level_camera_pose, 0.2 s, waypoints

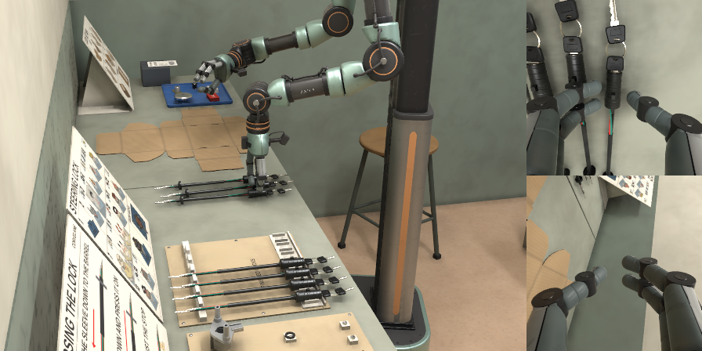R -183 606 2028, -53 21 -82, -1 -97 -24, 16, tips 0 -17 145, 12 16 147, -12 16 147. L -10 764 1657, 0 100 0, 23 0 -97, 27, tips 0 23 145, 12 -22 146, -12 -22 146. Base. Camera 804, 0 41 91, 100 -1 0
R454651757447521418499403476016t500500500i500500500m500500500 L497691664500600500523500403027t500500500i500500500m500500500 B500500500

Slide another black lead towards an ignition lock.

R454651757447521418499403476017t500499501i500501500 L497695664500600500523500403027t500499500i500501500
